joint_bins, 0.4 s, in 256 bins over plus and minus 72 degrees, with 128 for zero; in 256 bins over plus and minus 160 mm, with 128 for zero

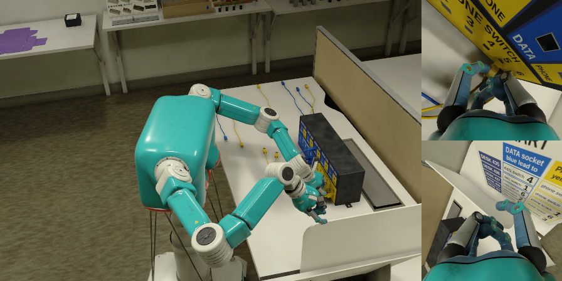R joints 65 78 -38 117 -112 82 53, 532 -336 1025, 64 0 -77, -77 0 -64, 0, tips 0 16 97, 19 0 123, 0 -15 74, -18 0 123. L joints 70 19 -72 76 -148 86 91, 589 87 753, 55 24 -80, 77 23 60, 0, tips 0 -17 96, 13 0 121, 0 16 70, -10 0 120. Torso joints 358. Base. Camera 369 -1323 2014, -14 80 -58, 99 13 -7

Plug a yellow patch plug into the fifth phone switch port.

128 128 128 128 128 128 128 0 128 128 128 128 128 128 128 128 128 128 128 128 128 128 128 126 128 127 127 0 128 128 128 128 128 128 128 128 128 128 128 128 128 128 128 128
